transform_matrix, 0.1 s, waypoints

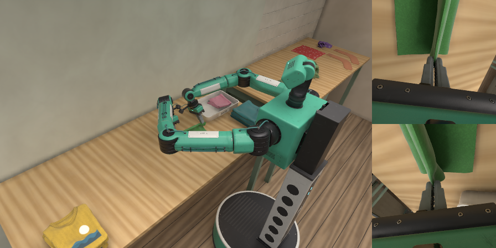R 554 59 875, -43 -24 -87, 90 -18 -40, 3. L 576 281 876, -43 0 -90, -90 7 43, 4. Base. Camera -303 1157 1946, 53 -58 -62, -70 -71 6
right matrix: 0.062 0.900 -0.431 0.554 0.953 -0.182 -0.243 0.059 -0.297 -0.396 -0.869 0.875; gripper: 0.003
left matrix: -0.064 -0.901 -0.428 0.576 -0.997 0.071 -0.001 0.281 0.032 0.427 -0.904 0.876; gripper: 0.004
base: 0.000 0.000 0.000

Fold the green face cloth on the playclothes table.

right matrix: 0.063 0.889 -0.454 0.581 0.945 -0.199 -0.259 0.055 -0.321 -0.413 -0.853 0.843; gripper: 0.000
left matrix: -0.066 -0.889 -0.452 0.604 -0.997 0.073 0.002 0.282 0.032 0.451 -0.892 0.846; gripper: 0.000
